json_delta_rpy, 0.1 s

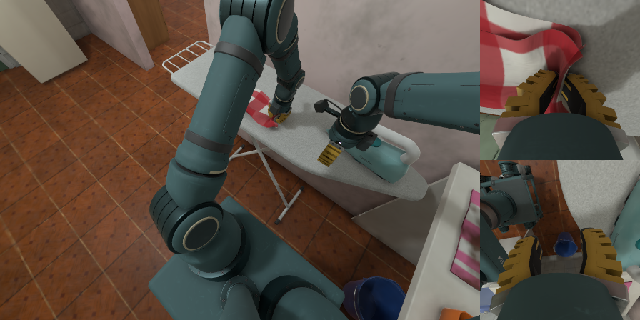R 430 30 1047, 0 0 -100, 100 0 0, 51. L 560 273 892, 0 7 -100, 0 -100 -7, 6. Camera 59 41 1494, 37 31 -88, 65 -76 0

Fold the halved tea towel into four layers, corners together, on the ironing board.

{"right": {"grip": 0.57}, "left": {"position": {"x": -0.9, "y": 5.7, "z": 7.0}, "rotation": {"roll": -1.4, "pitch": 0.1, "yaw": 0.0}, "grip": 0.02}}
